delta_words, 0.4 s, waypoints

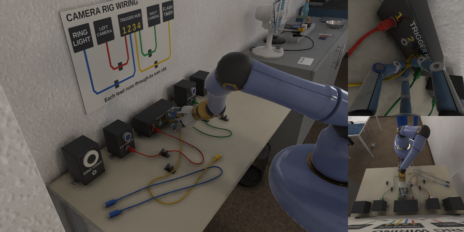R -34 647 966, -66 57 50, 30 -41 86, 9, tips 0 -10 145, 17 10 145, -8 3 144. Base. Camera 1456, -2 54 84, 100 5 0

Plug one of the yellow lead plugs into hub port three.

R left 1 down 2 away 1 tipnear 1 ccw 1 tipright 1 open 27t500486502i505503502m484512502 B500500500
